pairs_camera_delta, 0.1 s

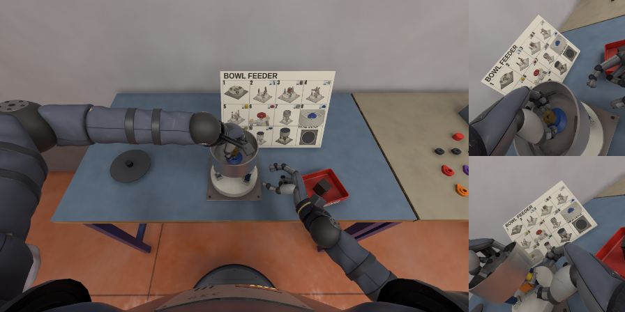R 112 64 634, -83 -20 53, 50 -71 51, 46, tips 15 17 124, 24 77 126, 6 77 125, -10 40 66, -21 39 59. L -2 -15 637, 0 57 82, -49 71 -50, 33, tips 15 -23 125, 23 -71 125, 6 -71 125, -10 -40 66, -21 -39 59. Base. Head 0 55. Camera 679, 0 -57 -82

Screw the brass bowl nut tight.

R: position x=+1 y=+0 z=+0 grip=-1 thumb thumb_x=+0 thumb_y=+0 thumb_z=+0 middle middle_x=+0 middle_y=+0 middle_z=+0 ring ring_x=+0 ring_y=+0 ring_z=-1 little little_x=+0 little_y=+0 little_z=+0 | L: position x=+1 y=+0 z=+1 rotation rx=+0.0 ry=-14.3 rz=-20.0 thumb thumb_x=+0 thumb_y=+0 thumb_z=+0 index index_x=+1 index_y=+0 index_z=+0 middle middle_x=+0 middle_y=+1 middle_z=+0 ring ring_x=+0 ring_y=+0 ring_z=+0 little little_x=+0 little_y=+0 little_z=+0 | base forward=+0 left=+0 turn_left=+0.0
